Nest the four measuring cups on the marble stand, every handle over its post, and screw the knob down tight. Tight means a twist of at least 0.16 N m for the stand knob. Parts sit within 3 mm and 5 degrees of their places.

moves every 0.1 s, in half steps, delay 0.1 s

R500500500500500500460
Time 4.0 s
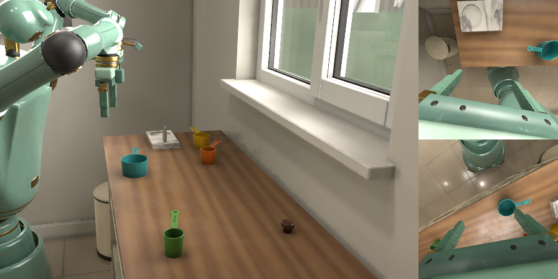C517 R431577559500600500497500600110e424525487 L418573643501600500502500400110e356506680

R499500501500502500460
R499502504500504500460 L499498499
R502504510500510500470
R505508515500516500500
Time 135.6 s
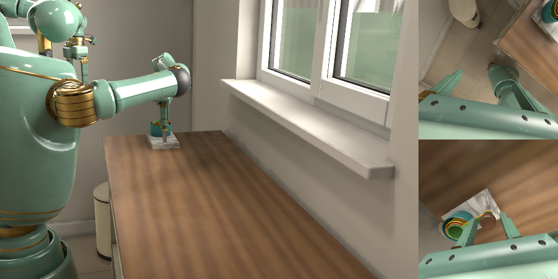C517 R461609646500600500509500400051e477555576 L376573669501600501565500424110e305507659

R500498500501380501500
R500498500500382500500
R500498500501384499500
R499498499501416499500
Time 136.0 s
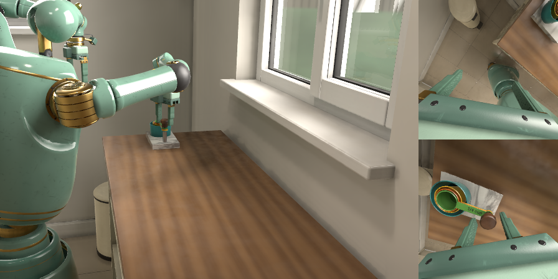C517 R462609646499600500583500445051e477551575 L376573669501600501565500424110e305507659

R499498499500466500500
hold
hold
hold
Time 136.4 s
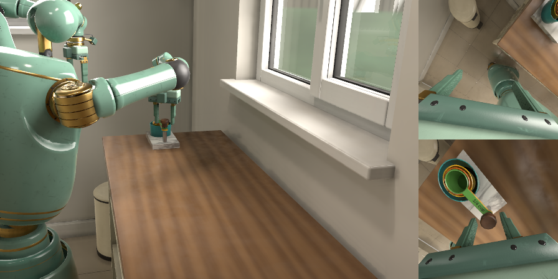C517 R462609646500600500598500480051e477550575 L376573669501600501565500424110e305507659

R500500497500500500494
hold
R500500500500500500494
hold
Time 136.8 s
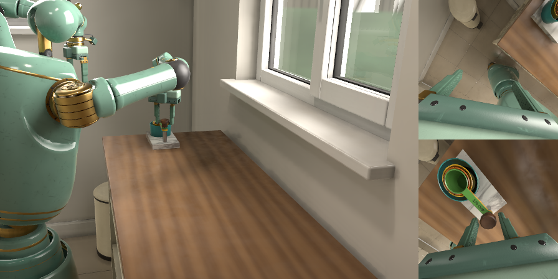C517 R462609646499600500598500480039e477550575 L376573669501600501565500424110e305507659

R499498499500500500494
hold
R499498499500500500494
hold
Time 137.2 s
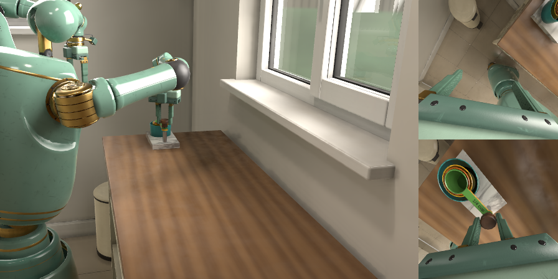C517 R462609646499600500598500480033e477550575 L376573669501600501565500424110e305507659

R499498499500500500494
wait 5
R499498499500510500500
R499498499500540500500
R499498499500566500500
R500498500500578500500
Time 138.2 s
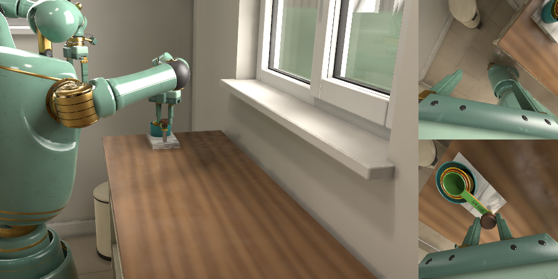C517 R462609646499600500594500467033e477550575 L376573669501600501565500424110e305507659

R500498500500580500500
R500498500500580500500
R500498500500578500500
R499498499500578500500
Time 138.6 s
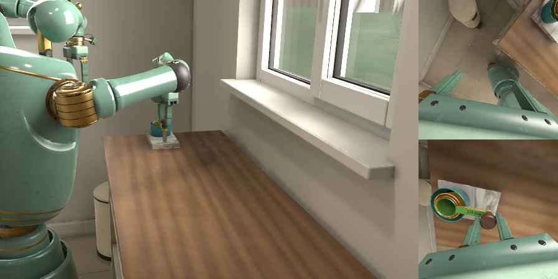C517 R461609646499600500560500420033e477552575 L376573669501600501565500424110e305507659

R499498499500578500500
R499498499500580500500
R499498499500580500500
R499498499500580500500
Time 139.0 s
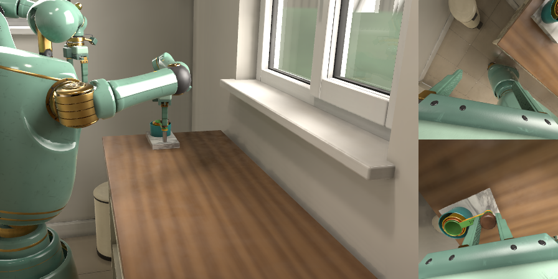C517 R461609646499600500504501400033e477554575 L376573669501600501565500424110e305507659

R499498499500578500500
R499498499499578501500
R499498499499578501500
R499498499500578500500
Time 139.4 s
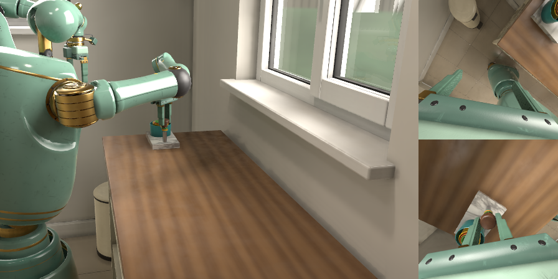C517 R461609647500600501447500415033e478556576 L376573669501600501565500424110e305507659

R499498499500578500500
R499498499499580501500
R499498499499578501500
R499498499500578500500
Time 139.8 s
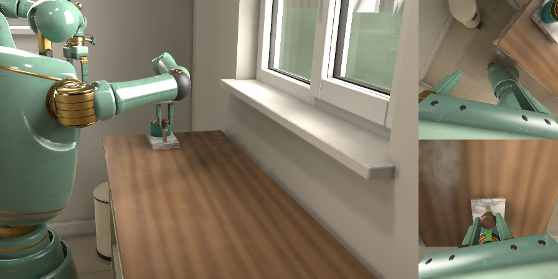C517 R462609647500600500408500460033e477558576 L376573669501600501565500424110e305507659

R499498499500578500500
R499498499500570500500
R499498499500538500500
hold
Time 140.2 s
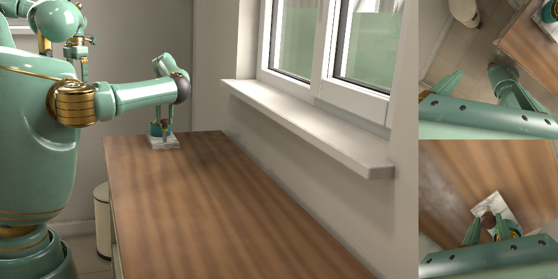C517 R462609647500600500401500516033e477561576 L376573669501600501565500424110e305507659

R499498499500502500500
hold
hold
R499498499500500500518
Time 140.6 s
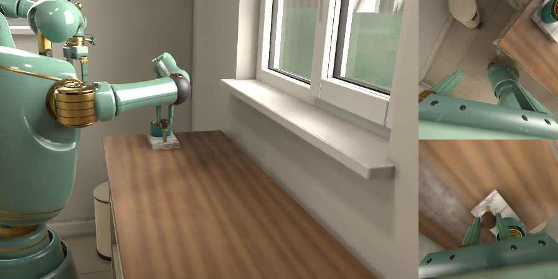C517 R462609647500600500402500521033e477561576 L376573669501600501565500424110e305507659

hold
hold
hold
hold
R500500500500486500500
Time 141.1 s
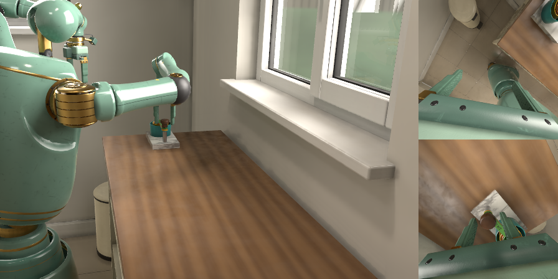C517 R462609647500600500402500521051e477561576 L376573669501600501565500424110e305507659

R500500500500440500500
R501498499500400500500
R501498499501384499500
R499498499503382500500
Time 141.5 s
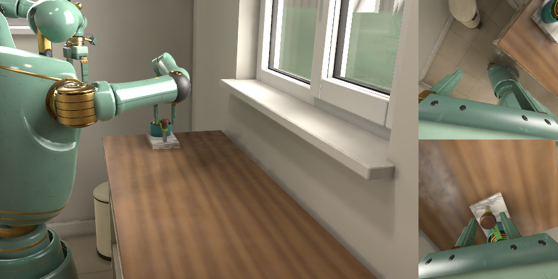C517 R462609647500600500402500480051e477559576 L376573669501600501565500424110e305507659

R499498499500380500500
R500498500500380500500
R500498500500382500500
R501500499500382500500
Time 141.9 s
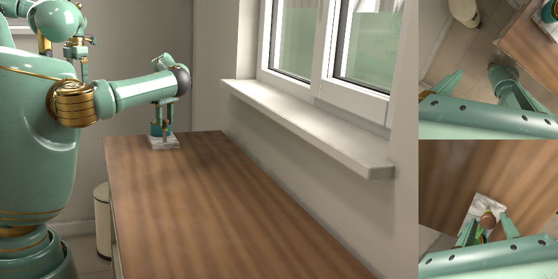C517 R461609647500600501455500411051e477555575 L376573669501600501565500424110e305507659

R500498500500380500500
R499498499501382501500
R499498499503382500500
R500498500501382499500
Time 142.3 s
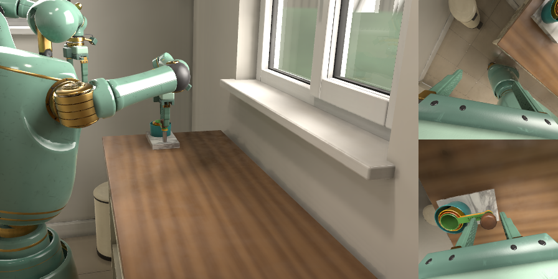C517 R461609646499600500542501409051e477551575 L376573669501600501565500424110e305507659

R499498499500384500500
R499498499500398500500
R499500499500442500500
R500498500500480500500
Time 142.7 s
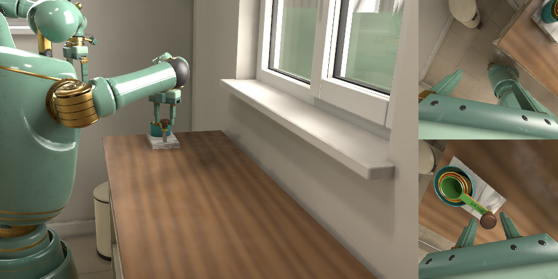C517 R462609646499600500596501471051e476548575 L376573669501600501565500424110e305507659

R500498500
hold
hold
R499500499500500500494
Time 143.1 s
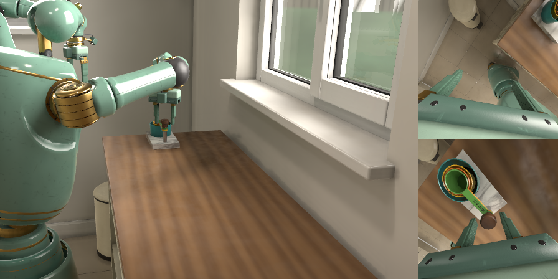C517 R462609646499600500598501480051e476548575 L376573669501600501565500424110e305507659

hold
R500498500500500500494
hold
R500498500500500500494
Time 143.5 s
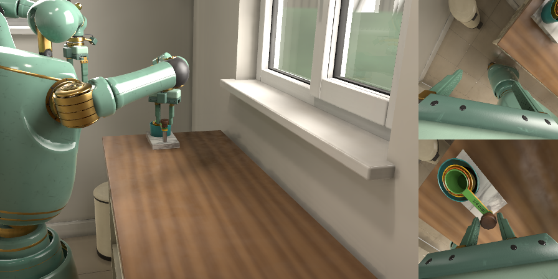C517 R462609646499600499598501480039e476548575 L376573669501600501565500424110e305507659

hold
R499500499501500501494
hold
R499500499500500500494
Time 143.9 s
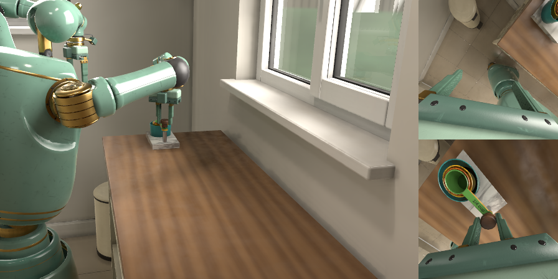C517 R462609646499600500598501480033e476548575 L376573669501600501565500424110e305507659

hold
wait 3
R499500499500510500500
R499498499500540500500
R500498500500568500500
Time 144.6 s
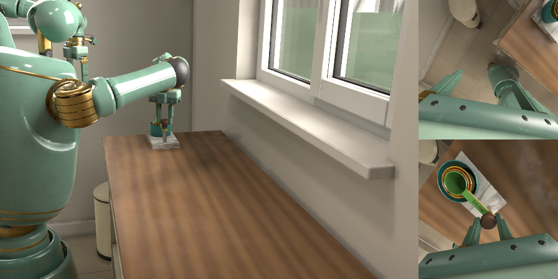C517 R462609646499600500596501473033e476548575 L376573669501600501565500424110e305507659

R500498500500578500500
R500498500500578500500
R500498497500578500500
R500498497500580500500
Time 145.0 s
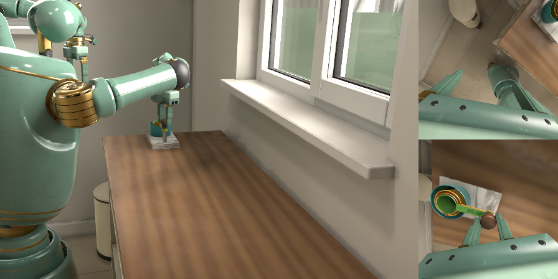C517 R462609646499600500566501425033e477550575 L376573669501600501565500424110e305507659

R499498499500580500500
R499498499500580500500
R499498499499578501500
R499498499499578501500
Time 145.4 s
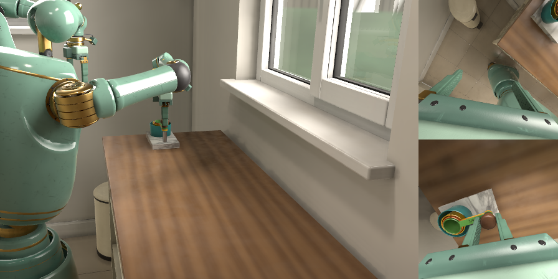C517 R461609646499600501511501401033e477551575 L376573669501600501565500424110e305507659

R499498499500578500500
R499498499499578499500
R500498497499578501500
R499498499500578500500
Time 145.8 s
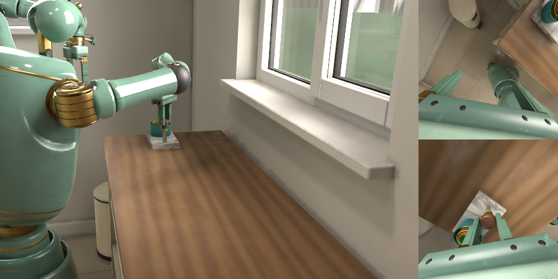C517 R462609647500600501454501411033e477553575 L376573669501600501565500424110e305507659

R499498499500580500500
R499498499499578501500
R499498499499578501500
R499498499500580500500
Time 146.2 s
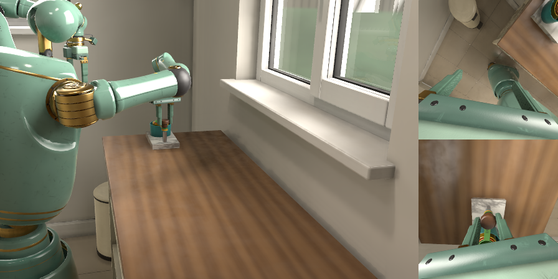C517 R462609647500600500412500453033e478555575 L376573669501600501565500424110e305507659

R499498499500578500500
R499498499500578500500
R499498499500566500500
R499498499500536500500
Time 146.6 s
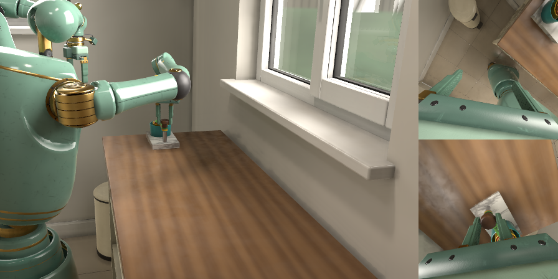C517 R462609647500600500400500510033e477557576 L376573669501600501565500424110e305507659

hold
hold
R499498499500500500518
hold
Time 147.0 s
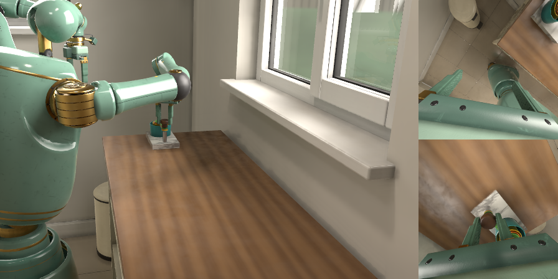C517 R462609647500600500402500520033e477558576 L376573669501600501565500424110e305507659

hold
hold
hold
R500500500500486500500
R500500500500440500500
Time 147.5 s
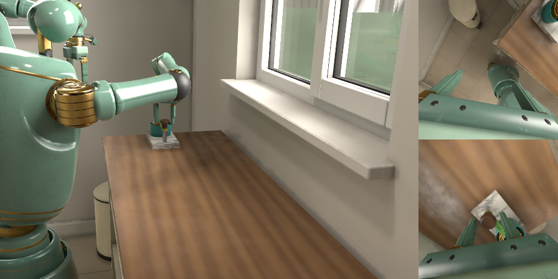C517 R462609647500600500402500520051e477558576 L376573669501600501565500424110e305507659

R500498500500400500500
R500498500500384500500
R500498500501382501500
R499498499501382501500
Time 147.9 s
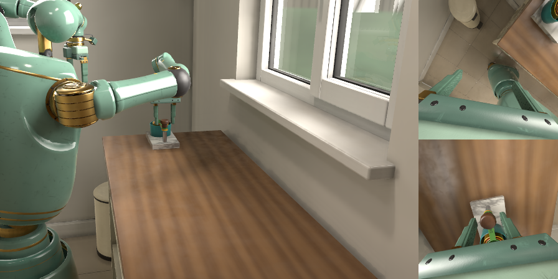C517 R462609647500600500410500457051e477555576 L376573669501600501565500424110e305507659

R501500499501382499500
R500498500501382499500
R499498499500382500500
R499498499500382500500
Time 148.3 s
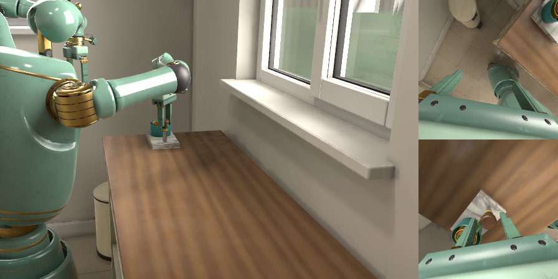C517 R462609647500600501466501406051e477552575 L376573669501600501565500424110e305507659

R500500500501382501500
R500500500501380501500
R499498499501382499500
R499498499501382499500
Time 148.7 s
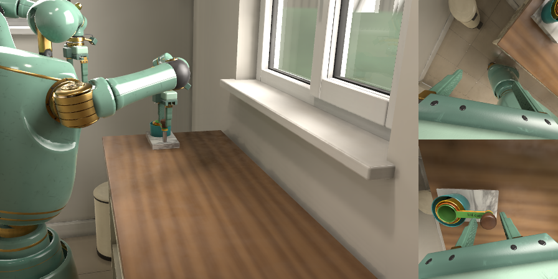C517 R461609646498600501552501415051e477549575 L376573669501600501565500424110e305507659

R499498499500396500500
R499498499500442500500
R500498500500482500500
hold
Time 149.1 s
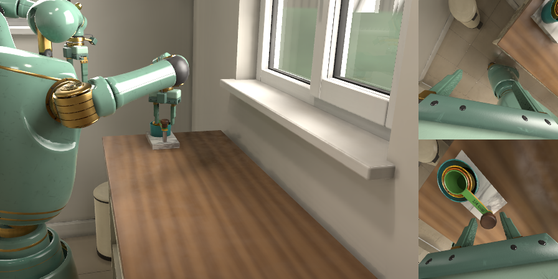C517 R462609646499600500598501479051e476547575 L376573669501600501565500424110e305507659

hold
hold
R499500499500500500494
hold
R500498500500500500494
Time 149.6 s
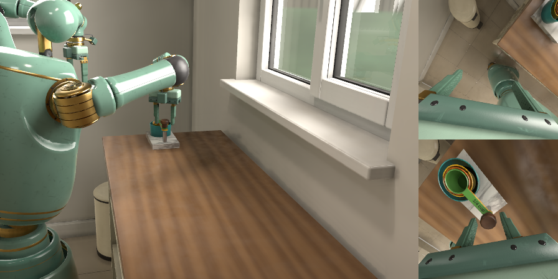C517 R462609646499600500598501481051e476547575 L376573669501600501565500424110e305507659

R500498500500500500494
R499498499500500500494
R499500499500500500494
R500498500501500501494
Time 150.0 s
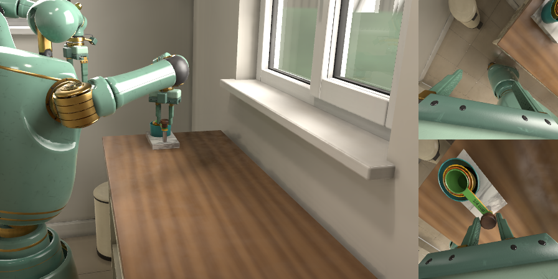C517 R462609646499600499598501481035e476547575 L376573669501600501565500424110e305507659

hold
hold
R499498499500500500494
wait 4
R499498499500510500500
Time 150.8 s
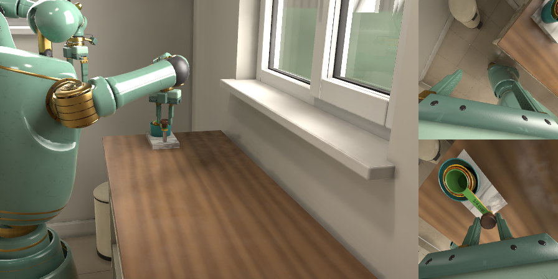C517 R462609646498600500598502481033e476547575 L376573669501600501565500424110e305507659

R499500499500540500500
R499500499500568500500
R500498500500578500500
R500498500500578500500
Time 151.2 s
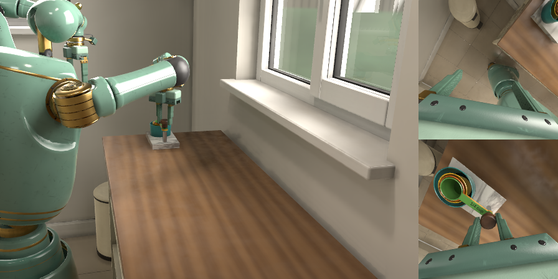C517 R462609646498600500592502461033e476548575 L376573669501600501565500424110e305507659

R500498500499578499500
R500498497499578499500
R500498497500578500500
R499498499500580500500
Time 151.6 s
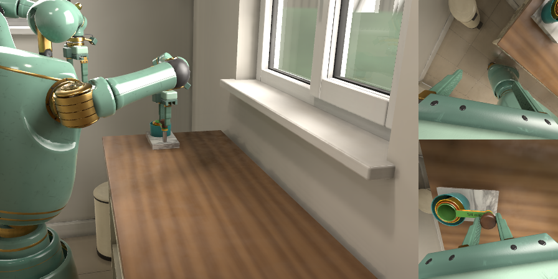C517 R461609646499600501554501416033e477549575 L376573669501600501565500424110e305507659

R499498499500578500500
R499498499500578500500
R499498499499578501500
R499498499499580501500
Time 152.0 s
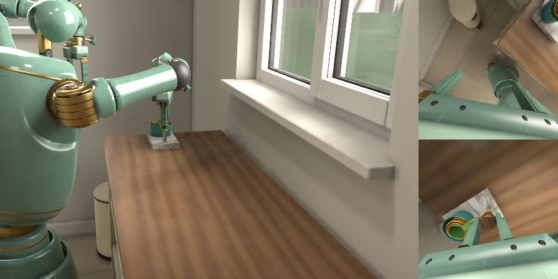C517 R461609646500600501498501400033e477550575 L376573669501600501565500424110e305507659

R499498499500578500500
R499500499500578500500
R499500499500580500500
R499498499500578500500
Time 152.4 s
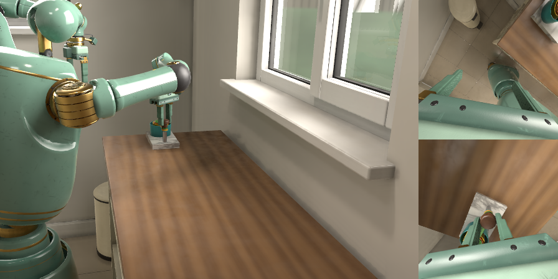C517 R462609647500600501436501423033e477552575 L376573669501600501565500424110e305507659

R499498499499578501500
R499498499499580501500
R499498499500580500500
R499498499500578500500
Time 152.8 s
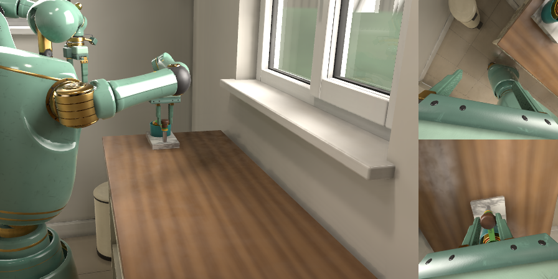C517 R462609647501600500404501473033e477554576 L376573669501600501565500424110e305507659

R499498499500564500500
R500498500500534500500
hold
hold
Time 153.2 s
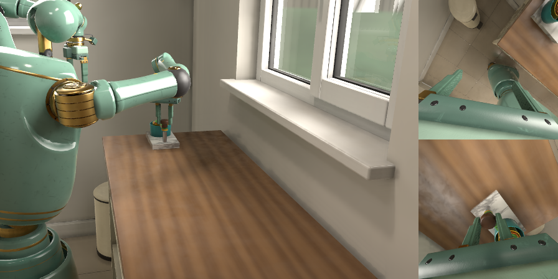C517 R462609647501600500401501517033e477556576 L376573669501600501565500424110e305507659

R499498499500500500518
hold
hold
R500500500
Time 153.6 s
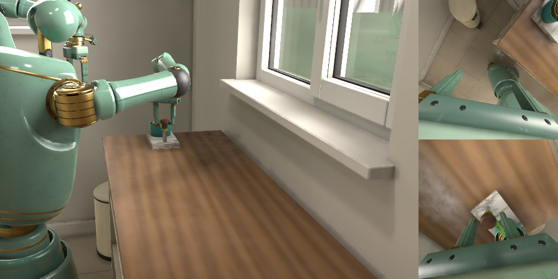C517 R462609647501600500401501517051e477556576 L376573669501600501565500424110e305507659

hold
hold
hold
R499498499500486500500
R499498499500440500500
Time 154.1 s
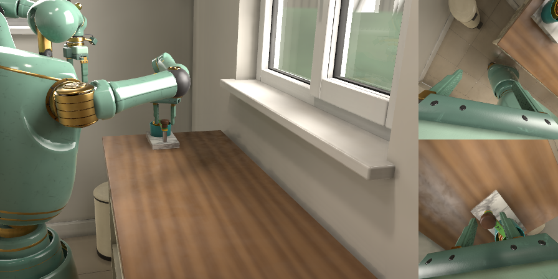C517 R462609647501600500401501516051e477556576 L376573669501600501565500424110e305507659

R500498500500400500500
R501498499500386500500
R501498499501382501500
R500500500501382501500
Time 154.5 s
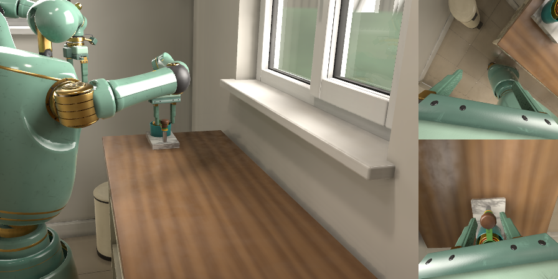C517 R462609647501600500411501455051e477553576 L376573669501600501565500424110e305507659

R499500499501382499500
R499498499501382499500
R499498499500382500500
R500498500500382500500
